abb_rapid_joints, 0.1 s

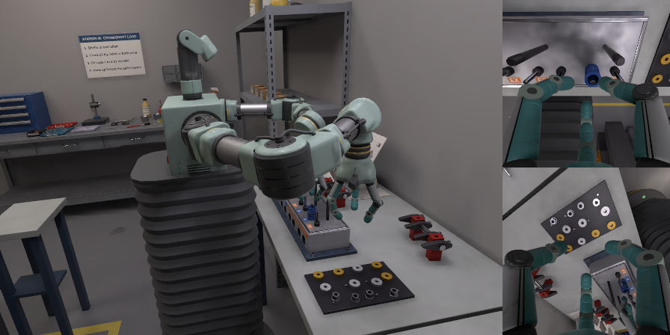R joints 102 75 -93 118 -123 118 64, 390 -396 234, 0 0 -100, -50 87 0, 59, tips 0 -38 146, 32 19 146, -32 19 146. L joints 88 -5 -91 98 -127 109 8, 375 -129 165, 1 0 -100, 49 -87 0, 40, tips 0 28 146, 24 -14 146, -24 -14 146. Torso joints 453. Base. Camera 34 -1056 625, 15 93 -34, 98 -18 -6
T_ROB_R: MoveAbsJ [101.6,74.6,-92.9,117.8,-123.2,117.7,64.0], vmax, fine, tool0;
T_ROB_R: g_MoveTo 59.2;
T_ROB_R: Set_thumb [0.0,-37.9,146.4];
T_ROB_R: Set_index [32.5,18.7,146.5];
T_ROB_R: Set_middle [-32.5,18.7,146.4];
T_ROB_L: MoveAbsJ [88.5,-5.4,-91.1,97.5,-127.2,108.7,7.7], vmax, fine, tool0;
T_ROB_L: g_MoveTo 39.7;
T_ROB_L: Set_thumb [0.0,28.0,145.9];
T_ROB_L: Set_index [23.9,-13.6,146.1];
T_ROB_L: Set_middle [-24.4,-13.7,146.4];
Set_torso [453.0];
Set_base [0.0,0.0,0.0];

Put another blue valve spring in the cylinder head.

T_ROB_R: MoveAbsJ [101.6,74.5,-92.9,117.8,-123.3,117.7,64.2], vmax, fine, tool0;
T_ROB_R: g_MoveTo 59.3;
T_ROB_R: Set_index [32.8,18.8,146.5];
T_ROB_R: Set_middle [-31.9,18.8,146.2];
T_ROB_L: MoveAbsJ [90.0,3.0,-90.2,108.0,-125.7,109.2,7.7], vmax, fine, tool0;
T_ROB_L: g_MoveTo 39.9;
T_ROB_L: Set_thumb [0.0,28.1,145.9];
T_ROB_L: Set_index [24.0,-13.7,146.0];
T_ROB_L: Set_middle [-24.3,-13.6,146.4];
